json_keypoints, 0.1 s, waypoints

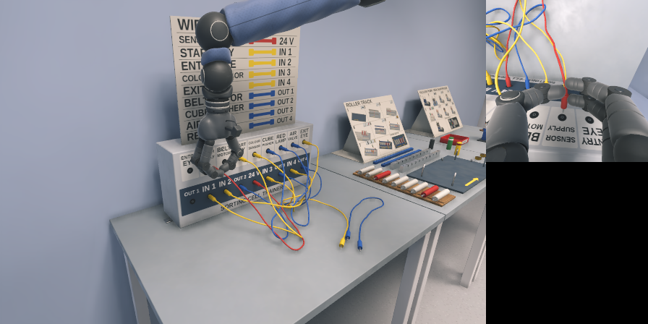R 802 -212 176, 5 -2 -100, 24 97 -1, 0, tips 0 -14 158, 15 6 160, -15 11 160. Base. Camera 294 329 493, 58 -74 -36, -79 -61 -1
{"arm": {"points": [796.6, -209.6, 296.0, 799.7, -221.5, 176.2, 804.5, -202.1, 176.1], "thumb": [0.0, -13.9, 158.0], "index": [15.2, 5.7, 159.7], "middle": [-15.2, 11.4, 159.7]}, "base": [0.0, 0.0, 0.000]}

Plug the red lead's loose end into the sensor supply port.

{"arm": {"points": [800.8, -211.0, 295.1, 804.3, -223.5, 175.4, 809.0, -204.1, 175.2], "thumb": [0.0, -10.5, 156.6], "index": [15.2, 3.6, 158.5], "middle": [-15.2, 8.4, 158.2]}, "base": [-0.3, 0.3, 0.000]}
